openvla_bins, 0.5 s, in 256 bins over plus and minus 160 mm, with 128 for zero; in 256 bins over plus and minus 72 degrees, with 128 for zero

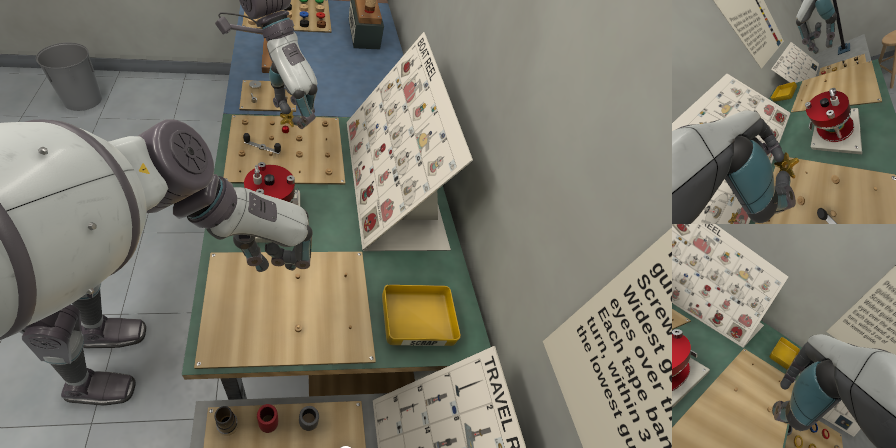R -92 59 661, -8 62 78, 99 0 10, 11, tips 22 36 153, 23 80 155, 9 55 92. L -94 -230 937, -8 62 78, -68 -61 41, 8, tips 24 -37 133, 26 -76 135, 9 -55 79. Base. Camera 728, 8 -62 -78

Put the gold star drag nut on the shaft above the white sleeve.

128 128 128 128 128 128 24 128 128 128 128 128 128 128 128 128 110 156 71 131 107 101 0 128 128 128 128 128 128 128 128 128 128 128 128
